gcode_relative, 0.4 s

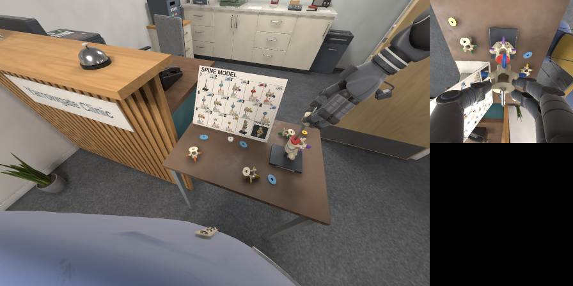R 600 -104 262, -4 39 -92, -100 -6 1, 38, tips 0 -30 177, 15 31 178, -15 30 178. Base. Camera 124 27 575, 57 27 -78, 43 -90 -1

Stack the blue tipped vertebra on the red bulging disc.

G91 G1 X0.2 Y-0.8 Z-9.9 A0.0 B0.0 C0.0 S23.6
M100 (index) 0.0 -1.0 -0.8
M100 (middle) 0.0 -1.1 0.0
